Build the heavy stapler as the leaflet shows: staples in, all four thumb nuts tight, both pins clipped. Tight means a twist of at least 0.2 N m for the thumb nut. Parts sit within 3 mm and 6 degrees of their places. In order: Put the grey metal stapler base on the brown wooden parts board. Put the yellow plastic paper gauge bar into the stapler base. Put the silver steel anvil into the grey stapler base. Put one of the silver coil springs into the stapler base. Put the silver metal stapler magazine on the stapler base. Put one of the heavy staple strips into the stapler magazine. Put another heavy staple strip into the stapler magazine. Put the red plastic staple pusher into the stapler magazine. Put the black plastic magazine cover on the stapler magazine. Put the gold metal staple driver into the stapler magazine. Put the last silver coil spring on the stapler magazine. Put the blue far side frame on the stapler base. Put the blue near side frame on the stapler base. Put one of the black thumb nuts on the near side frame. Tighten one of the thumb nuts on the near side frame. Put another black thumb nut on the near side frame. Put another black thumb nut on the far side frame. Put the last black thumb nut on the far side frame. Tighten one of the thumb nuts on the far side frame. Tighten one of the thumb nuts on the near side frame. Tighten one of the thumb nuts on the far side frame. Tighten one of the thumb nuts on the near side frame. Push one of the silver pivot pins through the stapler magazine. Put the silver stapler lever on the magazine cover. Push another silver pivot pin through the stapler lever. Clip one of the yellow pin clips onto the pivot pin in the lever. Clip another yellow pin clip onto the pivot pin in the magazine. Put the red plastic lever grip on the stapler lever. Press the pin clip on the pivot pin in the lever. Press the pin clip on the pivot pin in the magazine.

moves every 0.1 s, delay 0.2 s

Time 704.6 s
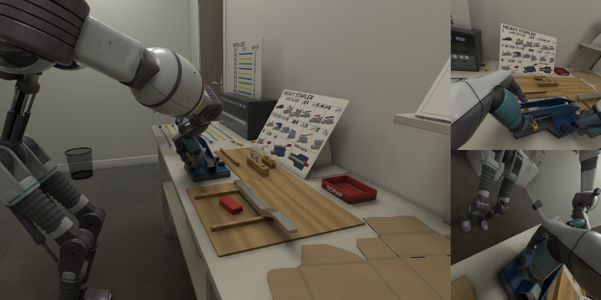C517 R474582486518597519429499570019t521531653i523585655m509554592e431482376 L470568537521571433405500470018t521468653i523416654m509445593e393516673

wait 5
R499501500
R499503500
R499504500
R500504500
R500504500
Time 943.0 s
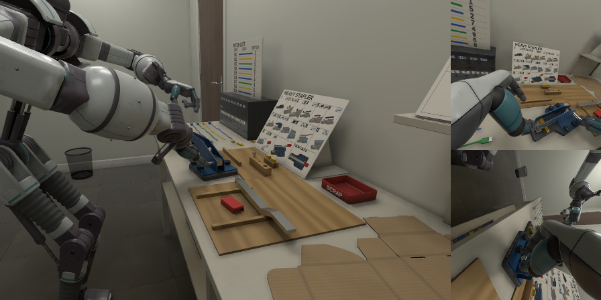C517 R484578480562570536451499587002t522543653i524574655m509556578e402490360 L463546558521571433405500470034t521480653i521405654m509445593e372495687

R503500502
R504500502
R505500502
R505500502t499508498
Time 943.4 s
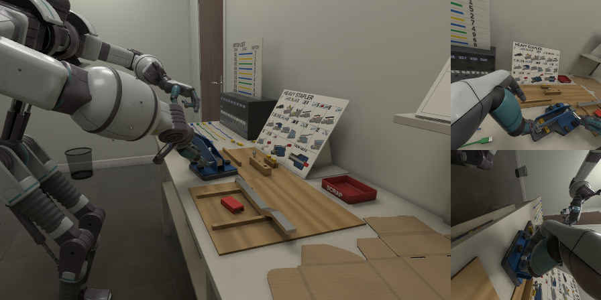C517 R485579480562570536451499587002t522543653i524574655m509556578e403490360 L463546558521571433405500470034t521480653i521405654m509445593e372495687

R506500503
R507500503500500499500
R507500503
R506500503
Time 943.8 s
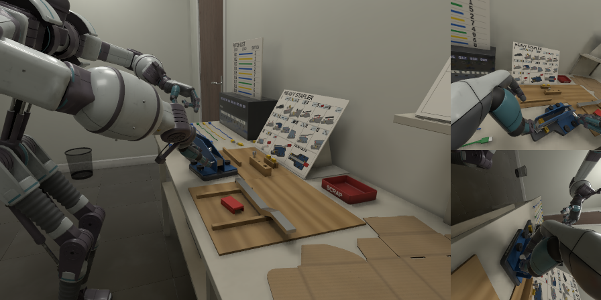C517 R486578481562570536451499587001t522544653i524573655m509556578e404491361 L463546558521571433405500470034t521480653i521405654m509445593e372495687

R506501504
R505501503t502504499i501494499
R504500502t501501500i500499500m500499501
Rm500499502
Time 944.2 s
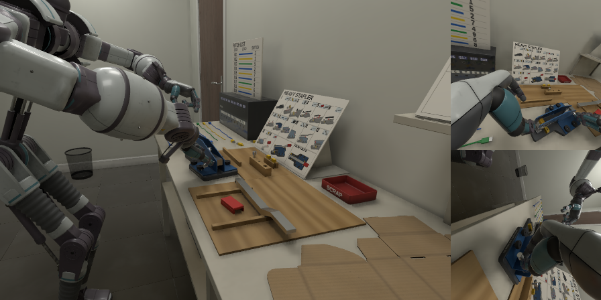C517 R489578482562569536451499587000t521549652i525568653m509556578e406491361 L463546558521571433405500470034t521480653i521405654m509445593e372495687

R503501501t500502500i500498500m500499503
Rm500500503
Rm500500503
Rt500504499i500497499
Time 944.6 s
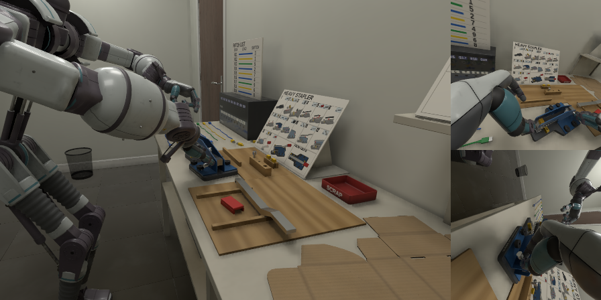C517 R489578483563569536451499587000t521549652i525568654m509555581e407492362 L463546558521571433405500470034t521480653i521405654m509445593e372495687

hold
Ri500496499
Ri501496499
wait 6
Rt500502499i500498499
Rt500501500i500499500
Rt500499500i500501500
Rt500499500
Rt500498500i500501500
Ri500502500
Rt500494500i499505500
Rt500488501i498510500m500500503
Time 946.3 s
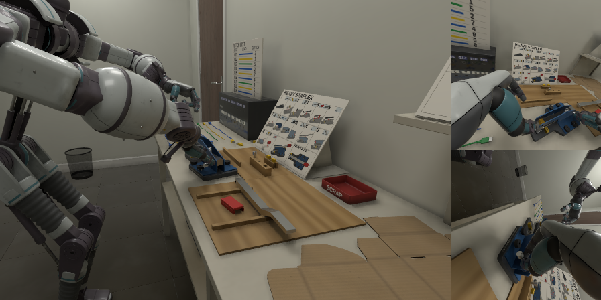C517 R489578483563569536451499587000t521548652i525570655m509555583e407492362 L463546558521571433405500470034t521480653i521405654m509445593e372495687

Rt500483501i498512500
Rt500484500i499509500
Rt500492500m500500503
Rt501500500i500501500
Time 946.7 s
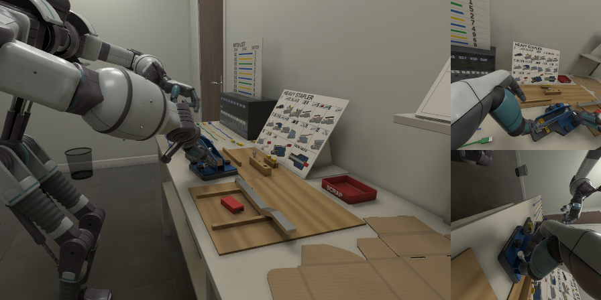C517 R490578483563569536451499587012t521535653i523580654m509555586e407492362 L463546558521571433405500470034t521480653i521405654m509445593e372495687

Rt500504500m500500503
Rm500500503
Rt500502500
Rm500500503
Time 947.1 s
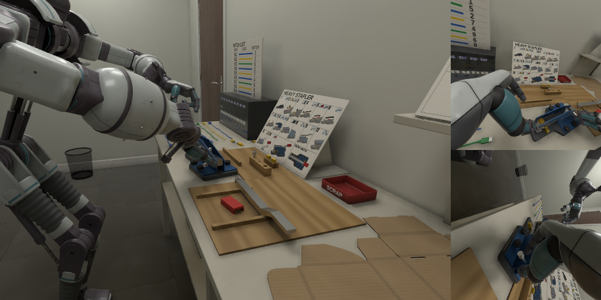C517 R490578483563569536451499587016t522532653i523583654m509555588e407492362 L463546558521571433405500470034t521480653i521405654m509445593e372495687

hold
Rm500500502
R499501499
R498501498
R496501497
R494501496e496496497
